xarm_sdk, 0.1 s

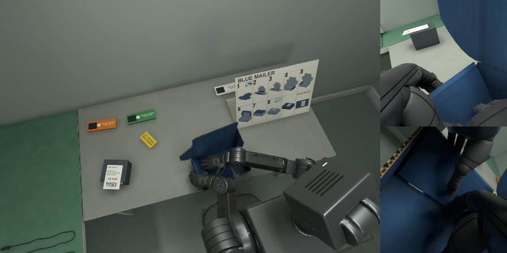R 361 97 814, 12 -2 -99, 24 97 1, 71, tips 12 -3 104, 18 82 105, 4 81 105, -10 81 102, -23 81 90. L 350 179 846, 47 -5 -88, -27 -96 -9, 37, tips 14 -9 104, 17 -59 104, 4 -58 105, -10 -55 102, -23 -75 91. Base. Camera 128 258 1947, 39 -10 -92, -32 -95 -3
right.set_servo_cartesian([361.0, 96.8, 814.0, 179.4, 7.1, 166.2])
right.set_gripper_position(752)
right.move_thumb(12.2, -2.7, 104.2)
right.move_index(17.6, 81.5, 104.9)
right.move_middle(3.6, 80.9, 105.2)
right.move_ring(-10.4, 81.0, 102.4)
right.move_little(-23.2, 80.6, 89.6)
left.set_servo_cartesian([350.3, 178.7, 845.7, -174.4, -27.6, -18.1])
left.set_gripper_position(393)
left.move_thumb(13.6, -8.5, 104.1)
left.move_index(17.5, -59.2, 103.9)
left.move_middle(4.5, -57.5, 104.5)
left.move_ring(-10.2, -55.1, 102.1)
left.move_little(-22.9, -75.0, 91.5)
base.move(0.0, 0.0, 0.0)

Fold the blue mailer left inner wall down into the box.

right.set_servo_cartesian([360.8, 96.1, 806.9, 179.4, 7.0, 166.3])
right.set_gripper_position(597)
right.move_thumb(14.4, 5.6, 105.2)
right.move_index(19.4, 82.2, 104.9)
right.move_ring(-10.4, 80.9, 102.3)
right.move_little(-23.4, 81.8, 88.9)
left.set_servo_cartesian([350.0, 178.4, 842.5, -174.6, -27.4, -18.1])
left.set_gripper_position(360)
left.move_thumb(12.6, -15.5, 105.1)
left.move_index(17.4, -61.2, 104.9)
left.move_middle(3.5, -59.5, 105.5)
left.move_ring(-10.2, -60.1, 102.1)
left.move_little(-22.9, -74.0, 91.5)
base.move(0.1, -0.1, 0.0)
